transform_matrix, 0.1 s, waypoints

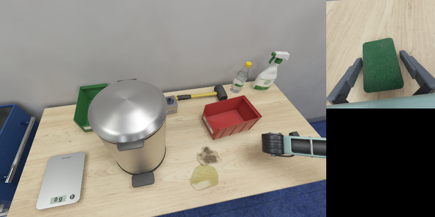R 629 -142 22, 22 -71 -66, -95 -30 0, 80. Camera 398 495 749, 59 -11 -80, -18 -98 0
matrix: 0.201 -0.954 0.224 0.629 -0.633 -0.301 -0.713 -0.142 0.747 0.001 -0.665 0.022; gripper: 0.080

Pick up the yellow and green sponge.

matrix: 0.206 -0.951 0.229 0.629 -0.632 -0.308 -0.711 -0.141 0.747 0.002 -0.665 0.022; gripper: 0.040
